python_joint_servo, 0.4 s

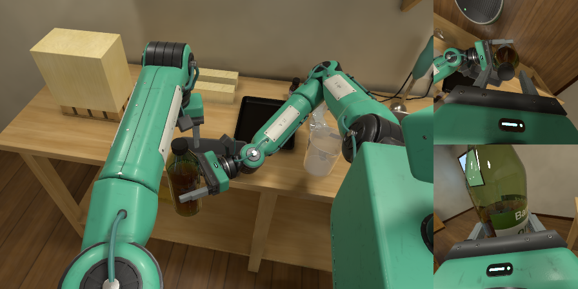R joints 22 73 -55 135 -55 -26 -67, 505 -210 230, 82 57 0, 57 -82 0, 80. L joints 107 -12 -84 72 -75 97 -164, 490 -221 379, 0 0 -100, 94 35 0, 63. Torso joints 763. Camera 313 222 893, 14 -66 -74, -98 -20 -1
right.servo_j([0.383, 1.282, -0.954, 2.361, -0.953, -0.451, -1.171])
right.gripper.move(0.080)
left.servo_j([1.866, -0.213, -1.465, 1.255, -1.312, 1.698, -2.859])
left.gripper.move(0.063)
torso.move(0.763)

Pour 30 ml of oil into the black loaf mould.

right.servo_j([0.385, 1.284, -0.954, 2.363, -0.949, -0.452, -1.174])
right.gripper.move(0.070)
left.servo_j([1.862, -0.211, -1.467, 1.262, -1.314, 1.694, -2.857])
